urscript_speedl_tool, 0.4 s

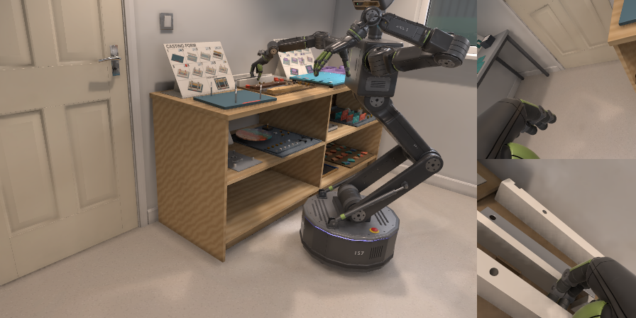R 129 391 2398, 0 100 0, -73 0 68, 18, tips 16 34 123, 24 67 125, 7 67 125, -9 40 60, -20 38 54. L 351 197 1380, 0 100 0, 100 0 -5, 96, tips 15 12 123, 21 -106 124, 4 -106 125, -13 -107 122, -28 -104 102. Base. Camera 1254, 1 37 93, 100 -3 0

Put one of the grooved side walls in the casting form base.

speedl(in_tool([0.012, -0.009, -0.105, 0.00, 0.00, 0.00]), a=5) # right
rq_move(248) # right
set_thumb([0.000, 0.000, 0.000]) # right
set_index([0.000, 0.000, 0.000]) # right
set_middle([0.000, 0.000, 0.000]) # right
set_ring([0.000, 0.000, 0.000]) # right
set_little([0.000, 0.000, 0.000]) # right
speedl(in_tool([0.001, -0.001, 0.000, 0.00, 0.00, 0.00]), a=5) # left
rq_move(0) # left
set_thumb([0.000, 0.000, 0.000]) # left
set_index([0.000, 0.000, 0.000]) # left
set_middle([0.000, 0.000, 0.000]) # left
set_ring([0.000, 0.000, 0.000]) # left
set_little([0.000, 0.000, 0.000]) # left
set_base([0.000, 0.000, 0.000])
